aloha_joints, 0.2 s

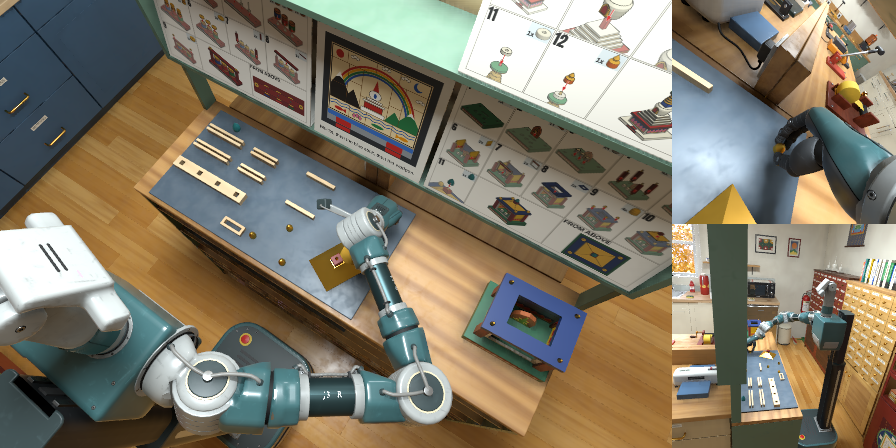R joints 64 57 -75 113 43 -68 59, 556 -174 45, 0 1 -100, 100 2 0, 10, tips 15 35 124, 24 61 126, 6 59 125, -10 41 59, -21 40 54. Torso joints 693. Base. Camera 183 -367 1027, 30 26 -92, 57 -82 -5
[1.123, 0.988, -1.303, 1.965, 0.758, -1.183, 1.037, 0.11, 0.015, 0.035, 0.124, 0.024, 0.061, 0.126, 0.006, 0.059, 0.125, -0.010, 0.041, 0.059, -0.021, 0.040, 0.054, 0.693, 0.000, 0.000, 0.000]

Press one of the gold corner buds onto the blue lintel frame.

[1.153, 1.089, -1.297, 1.996, 0.832, -1.149, 0.980, 0.00, 0.017, 0.044, 0.122, 0.023, 0.055, 0.124, 0.006, 0.056, 0.124, -0.010, 0.041, 0.058, -0.021, 0.040, 0.053, 0.694, 0.000, 0.000, 0.000]
